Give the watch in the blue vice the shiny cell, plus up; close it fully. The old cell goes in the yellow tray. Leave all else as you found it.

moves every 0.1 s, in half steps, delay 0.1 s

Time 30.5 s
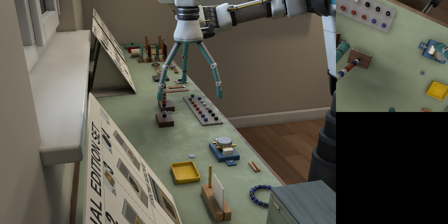C524 R510580475501600500507500400175t500404700i583548700m417548700e530542553

R502498498
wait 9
R504498496t500506500i495497500m505497500
R506498492500498500500t500512500i490494500m510494500e498488504
R513500487t500512500i490494500m510494500e496484502
R519504479500496500500t500511500i491495500m509495500e494480500
R525508469500494500500t500511500i490495500m510495500e494478494
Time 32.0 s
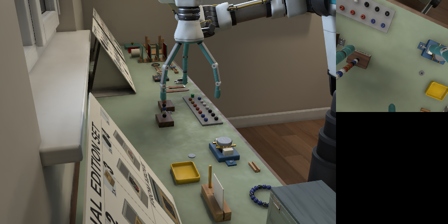C524 R511581474501600500507500400154t500417700i572542700m428542700e530540553

R530512461500492500500t500511500i490495500m510495500e493474488
R534516456500490500500t500511500i491495500m509495500e493472484
R536520454500490500500t500511500i491494500m509494500e493472482
R536526454500490500500t500511500i491494500m509494500e493472480
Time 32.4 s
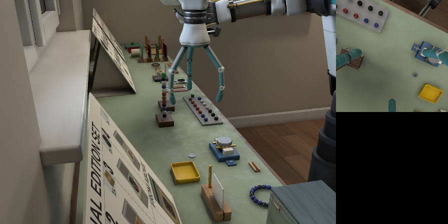C524 R515582469501600501511500401130t500429700i562536700m438536700e529537551

R536530454500490500500t500511500i490494500m510494500e493474480
R536534454500490500500t500511500i490495500m510495500e495488476
R538534454500490500500t500511500i490494500m510494500
R536538454500490500500t500512500i490494500m510494500
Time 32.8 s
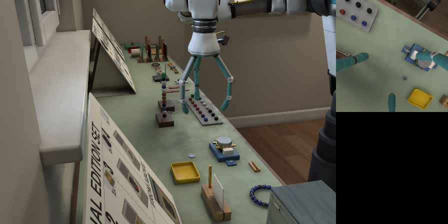C524 R521588461501600501517501402097t500446700i548528700m452528700e528533546

R536538454498490500500t500512495i490494499m510494499
R534542456498490500500t500512484i490494488m510494488
R534542456498490500500t500512472i490494478m510494478
R534544458500490500500t500509474i490494471m510494471
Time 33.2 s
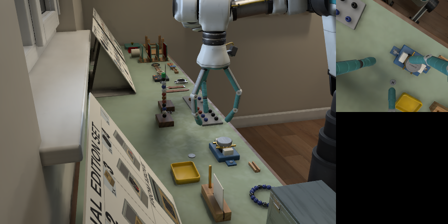C524 R526594454501600501522500402068t500461693i536521697m464521697e528535541

R534544458500492500500t500507498i490495496m510495496
R530542461500492500500t500501496i501501497m499501497
R526538467t500502497i499499498m501499498
R519532477500494500500t500512489i486492487m514492487
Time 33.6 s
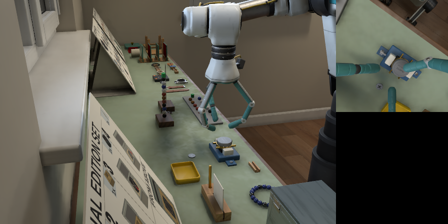C524 R531601448501600501527500404045t500471676i525515679m475515679e529539535

R515528485t500499498i501501496m499501496
R510520490t500496500i504502496m496502496
R506514494
Rt500498500
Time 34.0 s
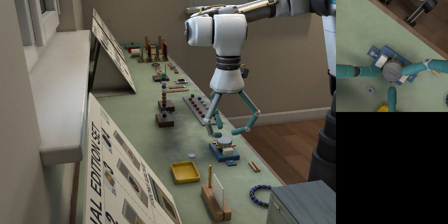C524 R533606445501600501529500404044t500471668i525514669m475514669e529542533

hold
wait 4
R502496498
hold
hold
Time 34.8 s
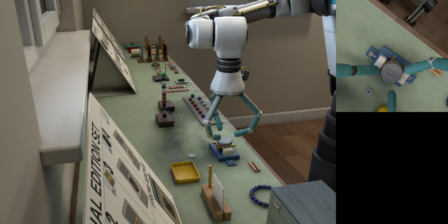C524 R534607444501600501529500404047t500470668i526515668m474515668e529542533

R502504498
R502510498
R502516498
R502518498
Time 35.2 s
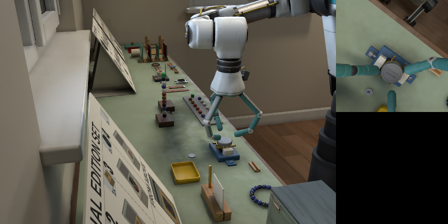C524 R534608444501600501529500404047t500470668i526515668m474515668e530543533

R502518496
R502518496
R502516496
R502514498
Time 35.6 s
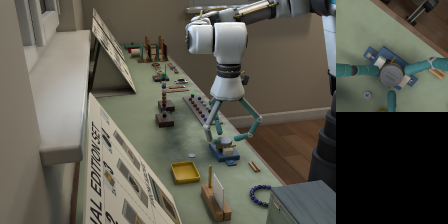C524 R534611444501600501529500404047t500470668i526515668m474515668e530544532

R502510498
hold
hold
hold
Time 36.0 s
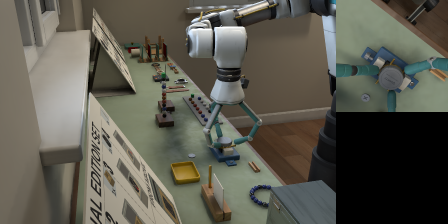C524 R534613444501600501529500404047t500470668i526515668m474515668e530545532

R502500498
hold
hold
R500500500
R500500502
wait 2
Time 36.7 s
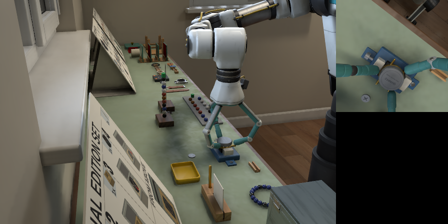C524 R533613444501600501529500404047t500470668i526515668m474515668e530546533

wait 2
Rt500505500i495498500m505498500
hold
Rt500505500i496498500m504498500
Rt500501500i500499500m500499500
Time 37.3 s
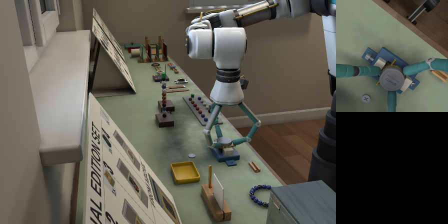C524 R533613444501600501529500404039t500475668i522513668m478513668e530546533

Rt500508496i491495496m509495496
Rt500515491i482490490m518490490
Rt500521487i476486485m524486485
R502498498m523487486
R502498498500494502500t500518489
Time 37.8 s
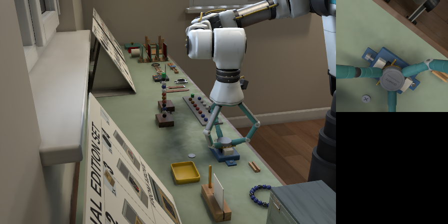C524 R533614444501600500529500404035t500477666i521513667m479512667e530546533

R502498496500484502500t500518490
R502498496500464502500
R500498498502442500500
R500498498502416500500
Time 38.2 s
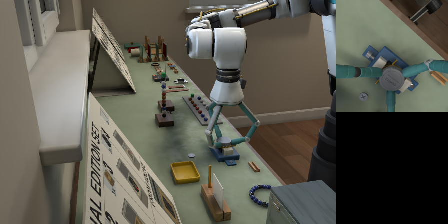C524 R533614444501600500544500410035t500477666i519514666m478510667e530545533

R500496496502392500500
R500496496500374500500i479483486m525490486
R500498496500364500500
R500498496500362502500
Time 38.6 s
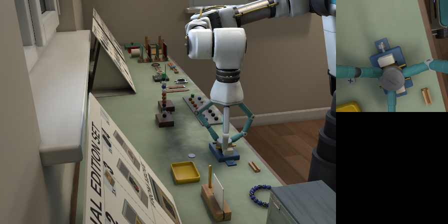C524 R533614444501600500589500454035t500477666i521513666m480512667e529542533

R502498498500360502500
R502498498500360502500
R502498498500360502500
R502498500500360500500
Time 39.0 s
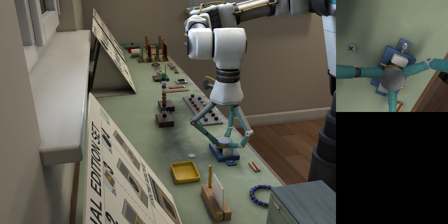C524 R533614444500600500598500520035t500477666i522513666m480513667e529539533

R502498500500360500500
R500498500500360500500
R500498500500362502500
R500498500498362502500
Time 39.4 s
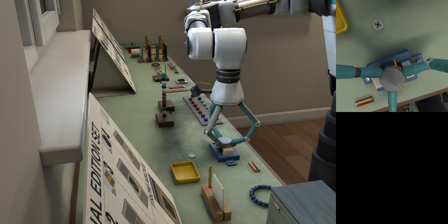C524 R533614444500600500555500583035t500477666i522513666m480513667e528536532

R500498500498362500500
R500498500500360500500t500517491i476486486
R500498500500360500500
R500498498500360500500
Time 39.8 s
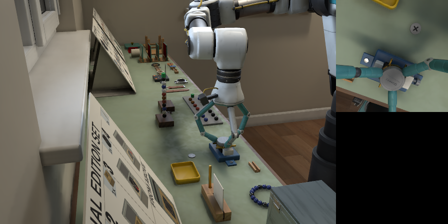C524 R533614444499600500482500598035t500477666i521513666m480512666e528533532

R500498498500360498500
R500498498500360498500
R500498498500362498500
R500498498498362500500
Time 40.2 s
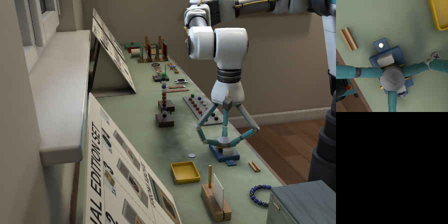C524 R533614444500600500413500549035t500477666i521513666m480512667e527530532

R500498498498362498500
R500498498500360498500
R500498498500360500500
R500498496500360500500
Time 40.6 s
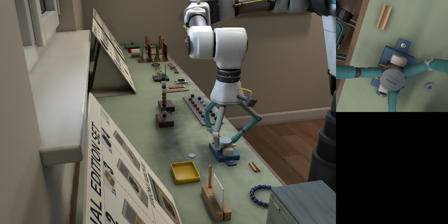C524 R534614444500600499401500483035t500477666i521513666m480512666e527529532

R500498496500360500500
R500498496502368500500
R500498496502384500500
R502498496502412500500
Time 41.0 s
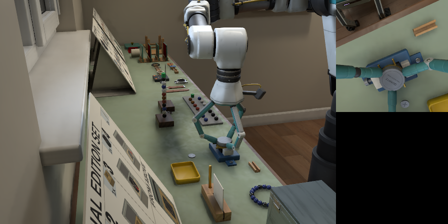C524 R533614444500600499446500416035t500477666i521512666m480512667e527527532

R502498496502448498500
hold
hold
R502500496500498500500
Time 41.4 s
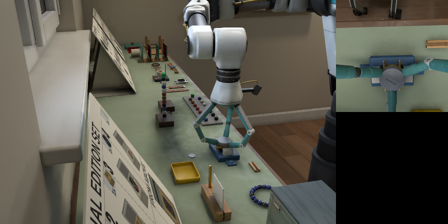C524 R533613444501600500467500406035t500477666i521512666m480512666e527527532

hold
hold
R502498498
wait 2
Rt500517492i476487485
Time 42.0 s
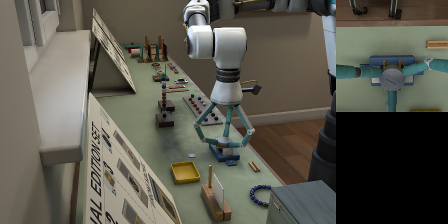C524 R533614444501600499467500406035t500477666i521512666m480512666e527527532

R502498498500500500500
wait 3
Rt500516493i477487486m522489486
R502498498502504500500t500508497i488493495m511494495
R502498496502512500500t500499500i500500501m500500501
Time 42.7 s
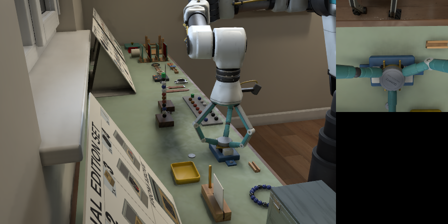C524 R533614444501600499467499406035t500477666i521512666m480512666e527527532

R502498496502534500500
R502498496502562500500t500499499i501501500m499501500
R502500498502594500500t500499499i502501499m498501499
R502498498502620500500t500498499i503502499m497502499
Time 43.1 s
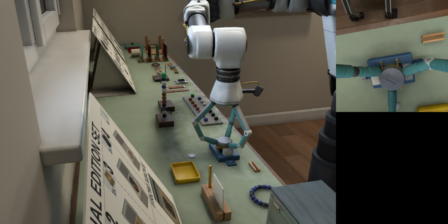C524 R533613444501600500448500415039t500474666i523513667m479513667e527527532

R502498498500638500500
R502496498500644500500i501501500
R502496498500646500500
R502496498500648500500t500499501m499500500
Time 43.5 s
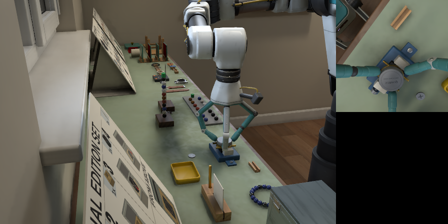C524 R533613444501600499404501473044t500472666i525515667m476515667e527529532

R500498498500648500500i500500501m499500501
R500500500500648500500t500499502m499500501
R502500500502648500500
R502498500502648500500
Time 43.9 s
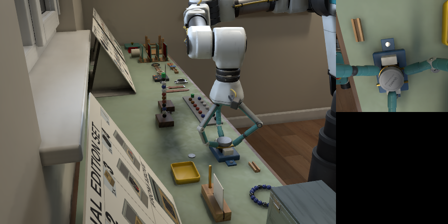C524 R533613443500600499420501561046t500471667i525515668m475515667e527531532

R502498498502648500500
R502498498500646502500
R502498498500646502500
R502498498500648502500
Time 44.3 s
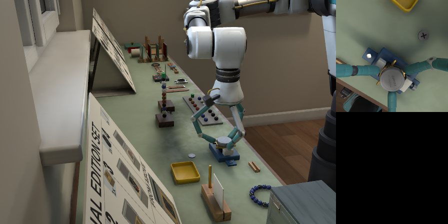C524 R533613443499600499490501599046t500471668i525515668m475515667e528533532

R504500498500648500500
R504500500500648500500
R502500500500648500500
R502498498500648500500
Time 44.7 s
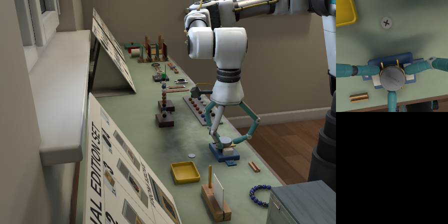C524 R533613444499600500566501575046t500471668i525515668m475515667e528536533

R502498498500648500500
R502498498500644500500
R500496498502628500500
R502498500502608500500
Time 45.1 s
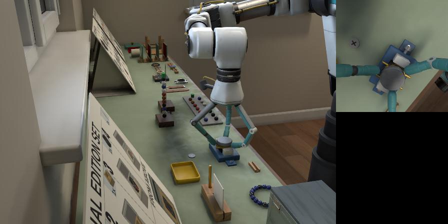C524 R533613444499600500599501514046t500471668i525515668m475515667e528538533

R502498498500572500500
R502498498500538500500
hold
hold
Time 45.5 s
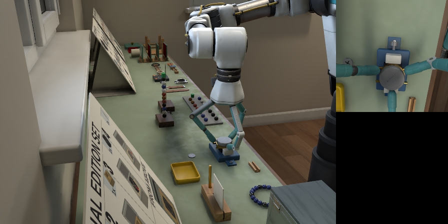C524 R533613444500600501597500474046t500471668i525515668m475515667e529540533

hold
hold
R502498500500496500500t500505500i496497500m504497500
R502498500500490500500
R502498500500466500500t500505500i496498500m504497500
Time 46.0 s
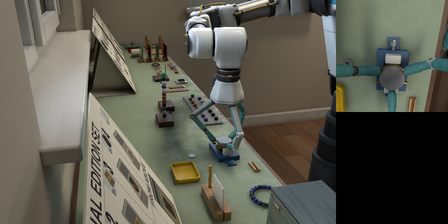C524 R533613444500600501597500476039t500474668i523513668m477513668e529540533

R502498500500438500500t500501500i499500500m501500500
R502498498500404500500t500506496i493496496m507497496
R502498498500380500500t500512493i487492493m514493493
R502498498500362500500t500511494i488492493m513493493
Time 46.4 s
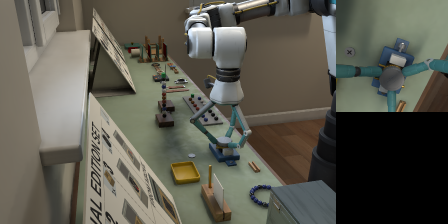C524 R533613444500600501598500520036t500476667i521513667m478512667e528538533

R502498498500356502500t500511494i487491493m514492493
R502498498500352502500t500512494i486491492m515491492
R502498498500352500500t500514493i484490491m517490491
R502498498500352500500
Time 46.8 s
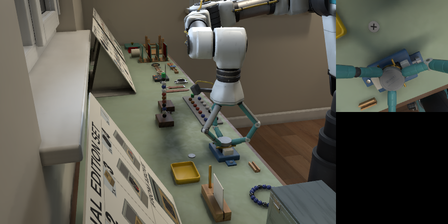C524 R533613444499600500562500579035t500477666i521512667m479512666e528536533

R502498498500352500500
R502498498500352500500
R502498498500352500500
R502498498500352500500
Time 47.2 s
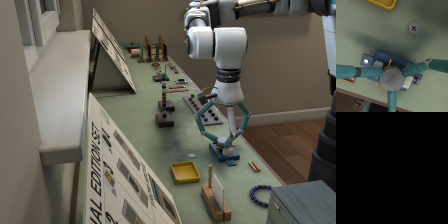C524 R533613444499600500484500599035t500477666i521512666m479512666e528533532

R502498498498352500500
R502498500498350500500
R502498500500350500500
R502498498500352500500
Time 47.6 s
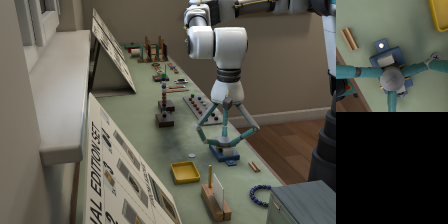C524 R533613444500600499417500555035t500477666i521512666m479512666e527531532

R502498498500352500500
R500498498500352500500
R500498498500352500500
R500498498500352500500
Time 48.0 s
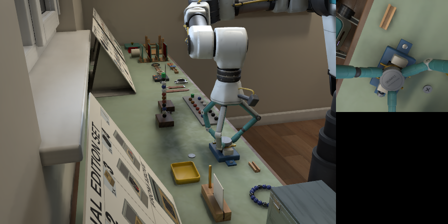C524 R534613444500600499406500466035t500477666i521512666m479512666e527528532

R500498498500354500500
R500498498500370500500
R500498498502392500500
R500498498502428500500
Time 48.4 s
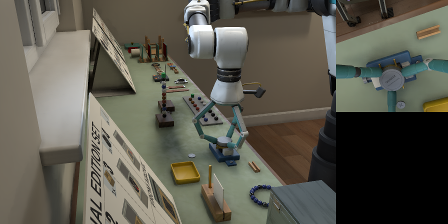C524 R534613444500600500453500412035t500477666i521512666m479512666e527527532

hold
hold
hold
hold
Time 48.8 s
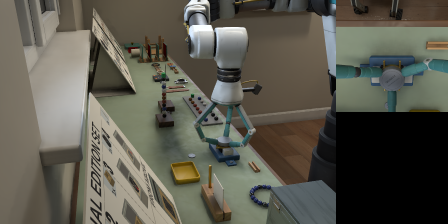C524 R534613444500600500469500405035t500477666i521512666m479512666e527527532

hold
R500498498500504498500t500507497i491495496m509495496
R500498498500512498500t500500499i499500500m501500500
R500498498500536500500t500499500i501500500m499500500
R502498498500562500500t500499500i501501500m498501500
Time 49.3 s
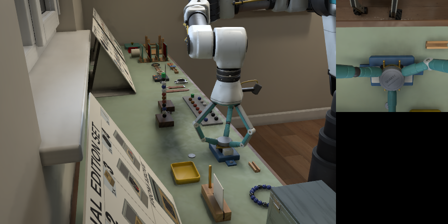C524 R533613444501600500466500406037t500475666i522512667m479513667e527527532

R502500498500592500500t500499500i501501500m498501500
R502500498500614500500t500498500i501502500m498501500
R502498498502626500500t500497500i502502500m498501500
R502498498502632500500
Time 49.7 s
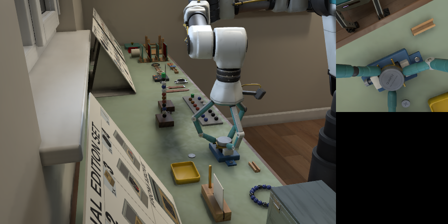C524 R533613444501600499425500434042t500473667i523513667m476514667e527528532

R502498498500634500500t500499500
R502498498500636500500i501500500m499500500
R502498500500636500500
R502498500500636500500i501500500
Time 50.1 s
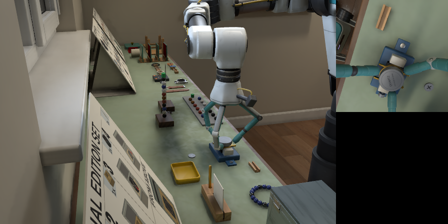C524 R533613444501600499401501512045t500471667i525514667m475514667e527529532

R502498498500636500500t500499501
R502498498500636500500
R502498498500634500500
R502498498500634500500
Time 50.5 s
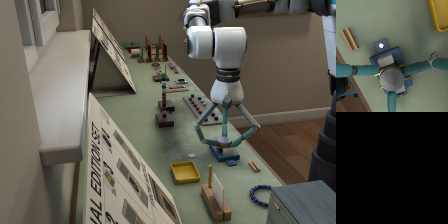C524 R533613443500600499429501571046t500470668i526514667m475514667e527531532

R502498500500634500500
R502498498500636500500
R502498498502636500500
R502498498502636500500
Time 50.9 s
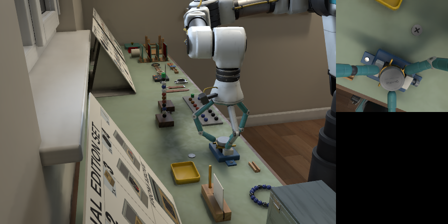C524 R533613444500600499497501600046t500470668i526514667m475514667e527533533

R502498498502636500500
R502498498500636502500
R502498498500636502500
R502500500500634500500
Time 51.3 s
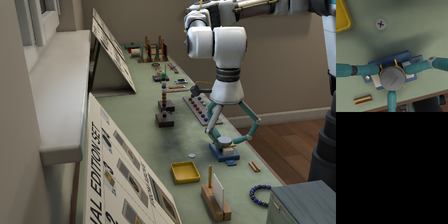C524 R533613444499600500573501568046t500470668i526514667m475514667e528536533

R502500500500634500500
R502500500500632500500
R502498498502622500500
R502498498502604500500
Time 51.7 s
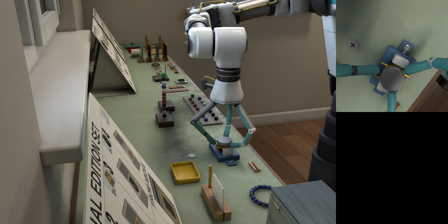C524 R533613444499600500599501510046t500470668i526514667m475514667e528538533

R500498496500570500500
R500498498
R502498498500514500500
hold
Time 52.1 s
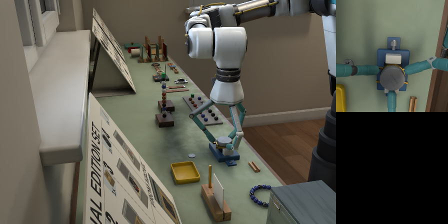C524 R533613444500600500596500472046t500470668i526514667m475514667e529540533

hold
hold
R502500500500496500500t500505500i496498501m504498501
R502500500500490500500
R502498500500466500500t500505500i496498500m504498500
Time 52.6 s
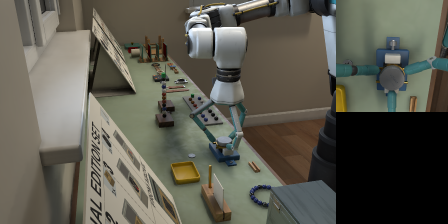C524 R533613444500600501596500472042t500473668i524513668m476513668e529540533

R502498500500440500500t500501500i499500500m501500500
R502498498500408500500t500506497i493496497m507496497
R502498498500386500500t500511494i487492493m513493493
R502498498500372500500
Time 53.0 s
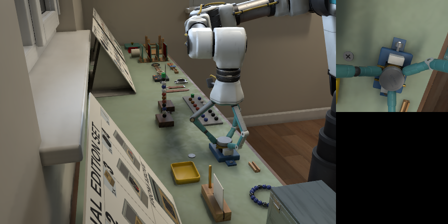C524 R533613444500600501600500507037t500476667i521513668m478512668e528538533

R502496498500368502500t500510495m513493493
R502496500500366502500t500511494i486492492m515493492
R502496500500366502500t500513493i485491491m517492491
R502496500500364500500i484491491m517491491
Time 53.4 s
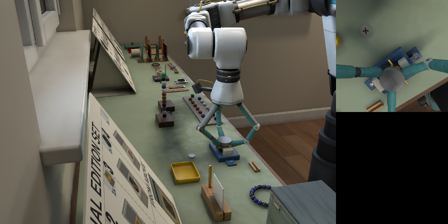C524 R533613444499600500569501572035t500477666i521512667m479512667e528535533

R504496498500364500500
R502496498500364500500
R502496498500364500500
R502496500500364500500
